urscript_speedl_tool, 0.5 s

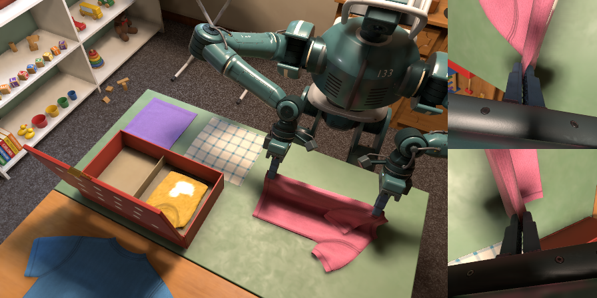R 132 837 551, -17 90 -39, -37 -43 -82, 4. L 405 838 432, -18 90 -40, 37 44 82, 4. Base. Camera 946, -1 79 61, 100 1 0

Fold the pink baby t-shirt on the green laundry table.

speedl(in_tool([-0.002, -0.085, 0.036, -0.01, -0.01, 0.00]), a=5) # right
rq_move(250) # right
speedl(in_tool([0.001, 0.085, 0.034, 0.00, 0.00, 0.00]), a=5) # left
rq_move(255) # left
set_base([0.000, 0.000, 0.000])
